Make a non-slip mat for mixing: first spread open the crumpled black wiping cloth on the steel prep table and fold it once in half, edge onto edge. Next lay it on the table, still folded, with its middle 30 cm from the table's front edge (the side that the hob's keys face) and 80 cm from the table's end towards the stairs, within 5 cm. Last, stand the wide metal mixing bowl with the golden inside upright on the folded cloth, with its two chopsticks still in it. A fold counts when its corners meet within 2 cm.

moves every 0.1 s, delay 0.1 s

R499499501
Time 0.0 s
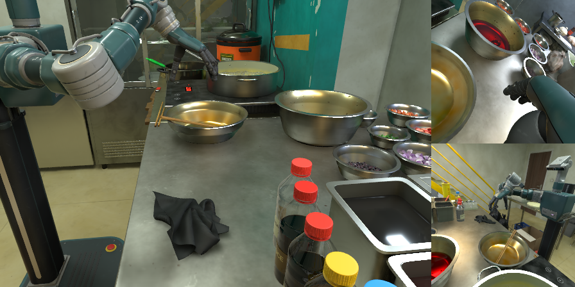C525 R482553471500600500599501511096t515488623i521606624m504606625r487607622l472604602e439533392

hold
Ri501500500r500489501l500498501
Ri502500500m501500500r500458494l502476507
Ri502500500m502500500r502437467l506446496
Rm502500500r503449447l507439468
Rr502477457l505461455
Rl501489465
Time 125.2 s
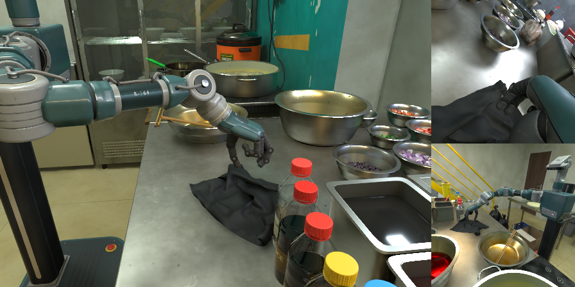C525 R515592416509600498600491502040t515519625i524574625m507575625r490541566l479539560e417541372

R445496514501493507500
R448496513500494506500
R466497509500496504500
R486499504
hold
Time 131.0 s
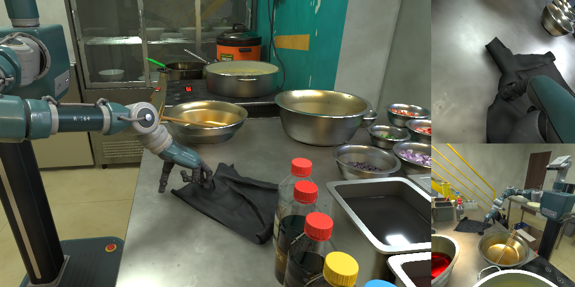C525 R475611419496600498596504528096t515490623i523598626m506603625r490540566l479539560e392540361

R480499503t500504501i501497501m500497500
R488489503500503500500t500507502i501502500m500498500
R498478503500506499500t500514503i500499500m500495501r500500498l500500498
R504469504501508498500t500505500i500502498m500496500r500499500l501500500
R505468504501508498500t500504499i500499499m500493500l500500501
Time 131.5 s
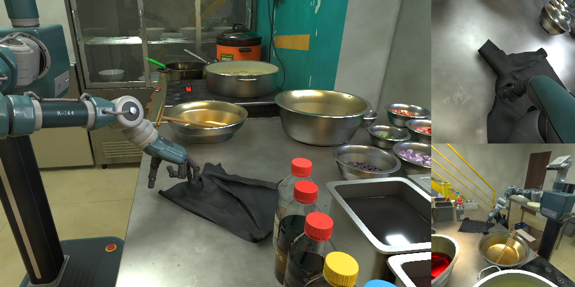C525 R470606420497600499597503523083t515499626i523596627m506599626r490540565l479539559e388539360

R504468504500508498500t500498499i500495499m500496500r500500501l500500501
R504471504500507498500t500501500i500497500m500495500
R502481503500505499500t500503500i500497500m500496500
Ri500501500m500498500
R500498501t500516500i500493500m500493499r500500498l500500498
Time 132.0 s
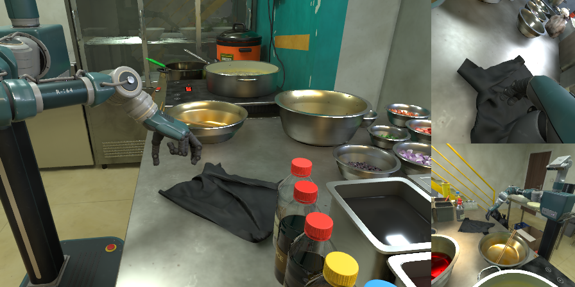C525 R472593421500600500599500511075t515502625i523593626m506592625r490540566l479539560e389538360

Rt500500499i500498500m500499500r500501500l501500500
R499500501500499499500t500509500i500496500m500494500r500500499l501500499
R499502500500495499500t500496499i500500499m500499500r500500501l500500501
R499504499500491500500t500506500i500499500m500496500
R500505499500489500500t501518498i500491500m500490499r500500498l500501498
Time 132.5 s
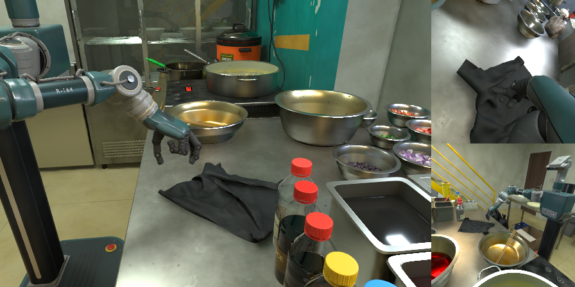C525 R472593421500600500599500514062t515510625i523588626m506586625r490540565l479539559e388538360

R499506499500488500500t500504500i500496500m500495500r500500501l501500500
R499506499499488500500i500497500m500497500r500500501
R499505499499488500500t499496501i500496500m500498501
R500505499500488500500t500501500m500496500l500500501
R500505499500488500500t500504500i500494500m500495500
